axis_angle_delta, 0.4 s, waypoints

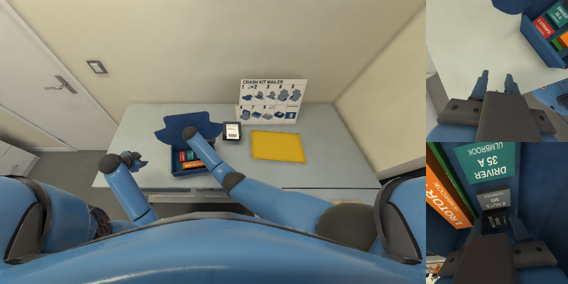R 510 42 34, 5 -31 -95, 99 16 0, 55. L 408 370 141, 46 0 -89, -57 -77 -30, 38. Base. Head 0 58. Camera 100 0 816, 53 0 -85, 0 -100 0

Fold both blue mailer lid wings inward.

right position: -0.1 -0.2 8.8; rotation: 0.99 -0.06 -0.09 0.3
left position: 0.0 -0.1 8.6; rotation: -0.07 0.53 -0.85 0.6
base: 0.0 0.0 0.0
